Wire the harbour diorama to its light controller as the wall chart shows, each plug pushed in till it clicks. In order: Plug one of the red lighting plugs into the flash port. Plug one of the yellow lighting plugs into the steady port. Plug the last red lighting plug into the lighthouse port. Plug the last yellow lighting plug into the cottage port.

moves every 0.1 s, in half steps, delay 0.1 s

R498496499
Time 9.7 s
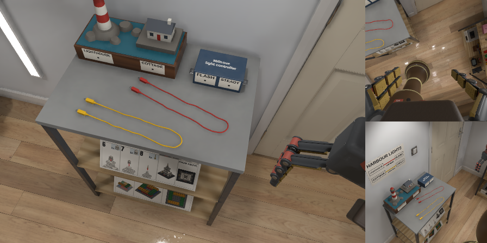C559 R560608281498600499582501443132e491472236

B503502500
B510506500
R497498501 B519512500
B526517500
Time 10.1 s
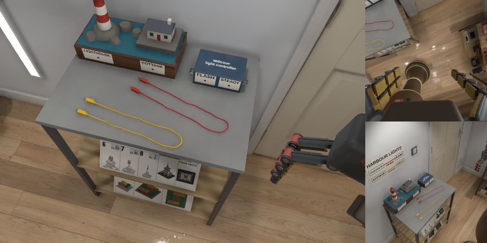C559 R561608283498600499582501443132e491472239

B530519500
B529518500
B523515500
B515510500
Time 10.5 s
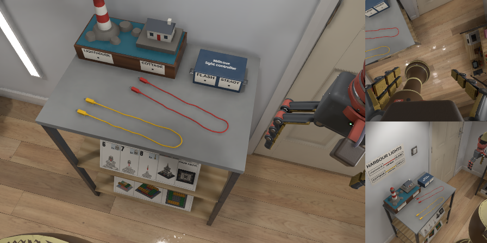C559 R561609299498600498582501443132e492472252

hold
hold
hold
hold
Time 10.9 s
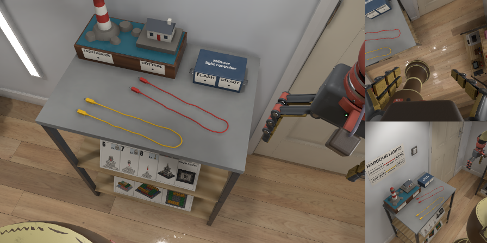C559 R560608300498600499582501443132e491472256

hold
hold
hold
hold
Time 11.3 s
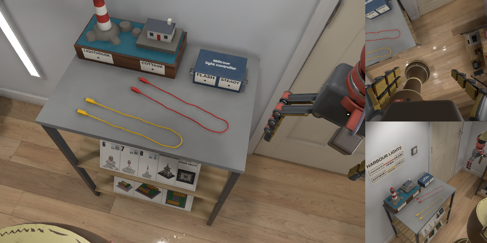C559 R561609301497600498582501443132e492472256

hold
hold
R491504511500496500460
R479514526500488500460
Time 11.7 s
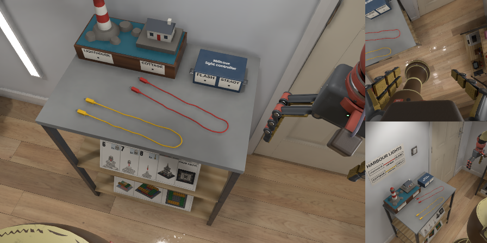C559 R560609301498600499583501444132e492472257

R461530548500480500460
R446542566500472500500
R431550579500466500460
R423554586502462501460
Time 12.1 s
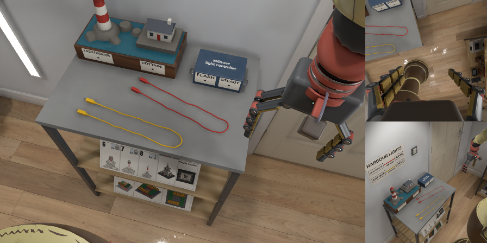C559 R550617314498600497592501460112e492476265

R423558588503460499460
R424560589503460499460
R424560589502460501460
R426556589504458502460
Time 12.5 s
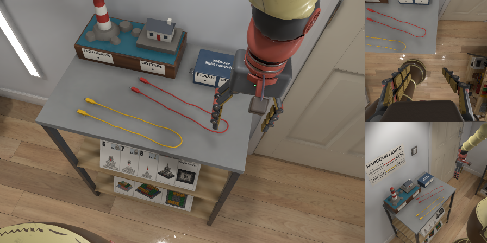C559 R534630333499600496599501488085e490482279

R425556591504458502460
R426556596502460501466
R427556597502460501500
R428558595504460502500
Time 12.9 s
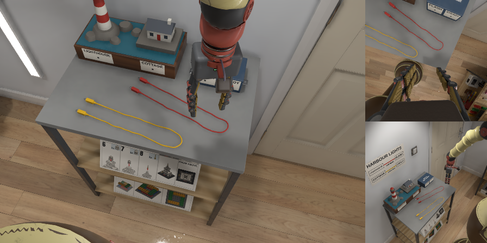C559 R518643353500600496598501517051e487492295

R428560590504460502500
R427560588504460502500
R428558590504458502500
R430556591504458502500
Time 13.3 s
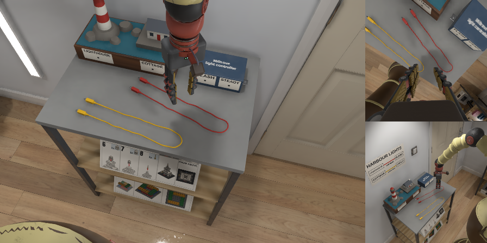C559 R502656372500600496589502545044e481505310

R430558591502460501500
R428558590503460499500
R429560588504460500500
R433558588504460502500
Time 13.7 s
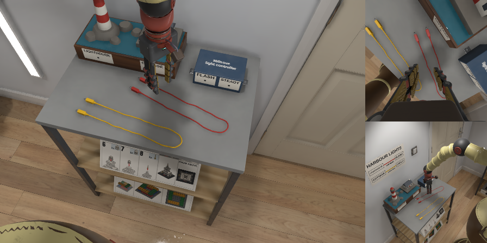C559 R487669391501600496573502569044e473520323

R439554580504462502500
R445544572504468502500
R457530551504476502500
R472518533504484502500
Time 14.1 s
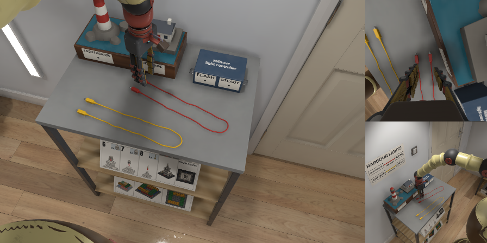C559 R475680406501600496555502584044e466535332

R487506514
R497498503
hold
hold
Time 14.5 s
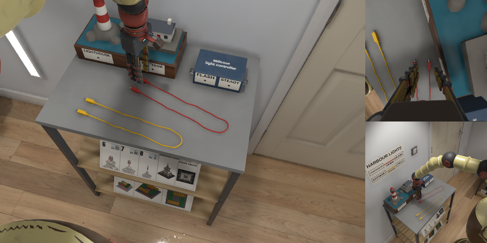C559 R473681408501600498552502585044e465537333

hold
hold
R502494496
hold
hold
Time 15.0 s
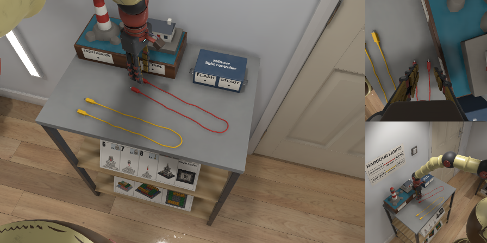C559 R473680408501600498552501585044e466537333

R500494496
hold
hold
R503504497500500500480
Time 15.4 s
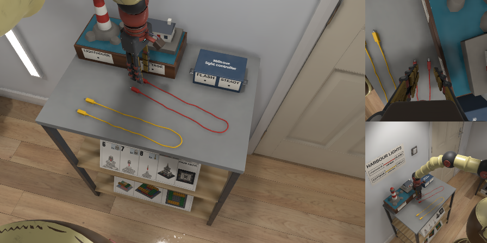C559 R473680408501600498552502585044e465537333

R508514497500502500500
R511520496
R510520498
R508520501
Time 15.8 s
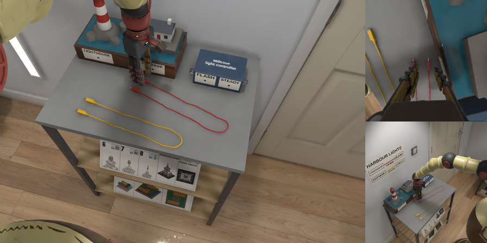C559 R475685408501600497553502585042e467541334

R507522503501502498500
R505524502
R503524499
R501516498
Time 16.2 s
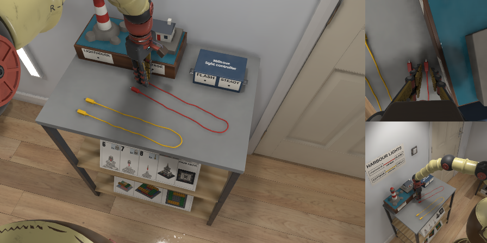C559 R476690409501600497554502584024e467546335

hold
hold
R500496496502500501476
hold
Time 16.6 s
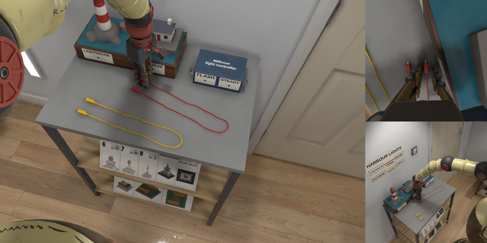C559 R476691409501600498554501584024e467547335

hold
hold
hold
hold
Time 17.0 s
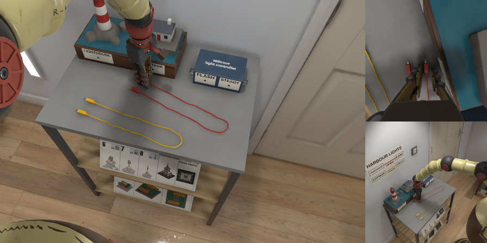C559 R476691409501600498554501584019e467547335

hold
hold
R500492496
R500480496
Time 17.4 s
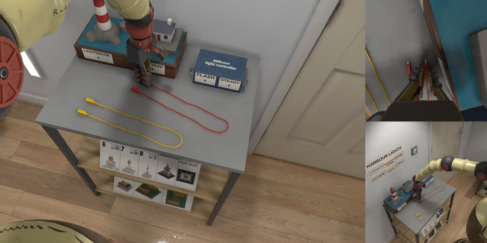C559 R476691409501600498554501584011e467547335

R500466496
R501456498
R500458496
R500474496
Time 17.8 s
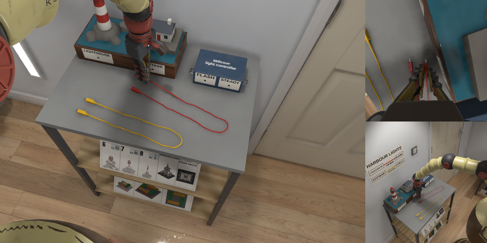C559 R476685409501600498554501584011e467542334

hold
R501498498
hold
hold
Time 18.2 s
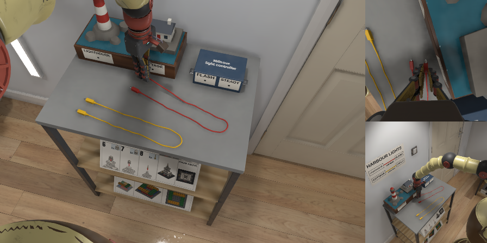C559 R476684409501600498554501584011e467540334

hold
R500494496
R500494496
hold
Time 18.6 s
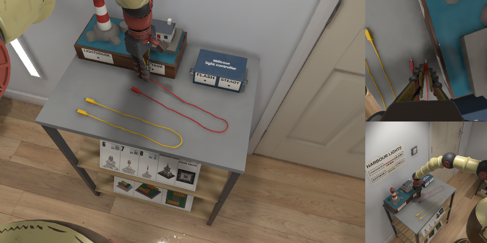C559 R476683409501600498554501584011e467540333

hold
R508494486500506500500
R518490475500516500500
R532486459500530500500
R544484447500542500500
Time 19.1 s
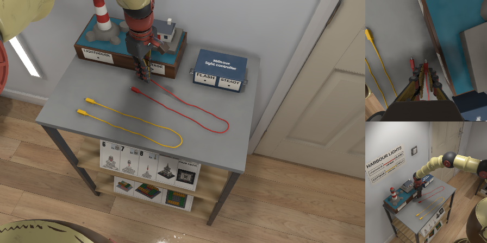C559 R478683406501600498560501580011e469536332

R558484441500552500500
R569486439497558501500
R578488450497562501500
R582492460498562499500
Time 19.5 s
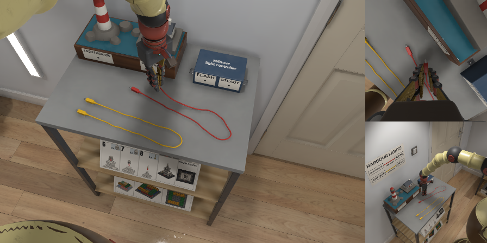C559 R491680395500600498586502551011e478531327

R582496474499562497500
R582500480498562499500
R584508485500562500500
R585512492501560498500
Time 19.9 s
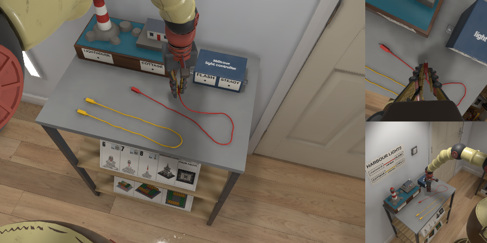C559 R510680391498600497600502508011e488532324

R572514502501550498500
R555510514501536498500
R533508524501520498500
R519508526
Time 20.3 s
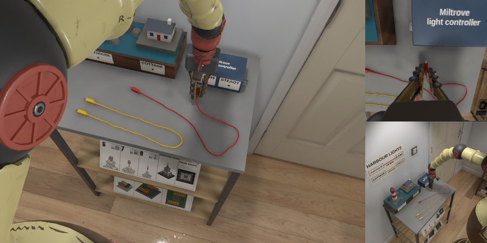C559 R523683392498600498597502478011e494537324

R508502517
R503498503
hold
hold
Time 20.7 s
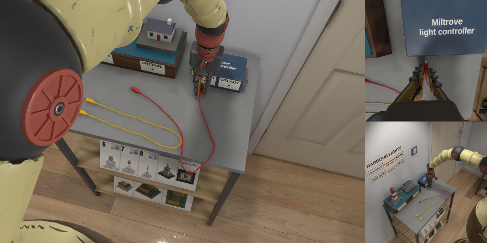C559 R526685396498600498597501475011e495541326

hold
R506498507
R508498517
R507496519
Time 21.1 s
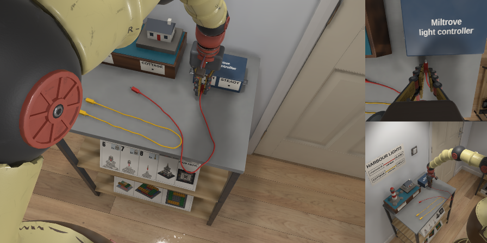C559 R527685397498600498597501475011e495543326

R507496514
R505494513
R506492516503500499500
R507492519504500500500
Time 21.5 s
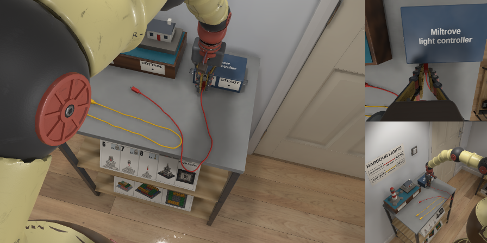C559 R528685400498600497597501475011e495546327

R509490519507500499500
R507490519
hold
hold
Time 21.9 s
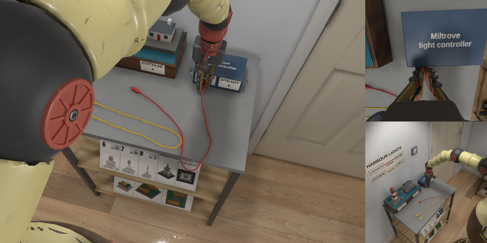C559 R528685402498600498597502475011e495547328

R504492506503500499500
R502492501
R502494496501500498500
R500494496500500500514
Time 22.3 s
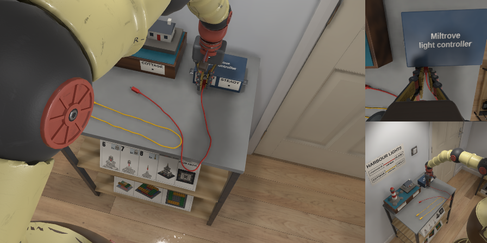C559 R528685402498600498597501475011e495546328

R498494495500500500513
hold
hold
hold
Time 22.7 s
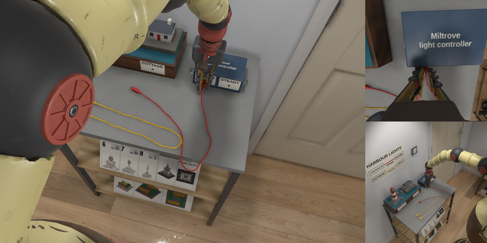C559 R528685402498600498597501475019e495546327

hold
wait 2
R502496496
R501494494500500500520
R500484487
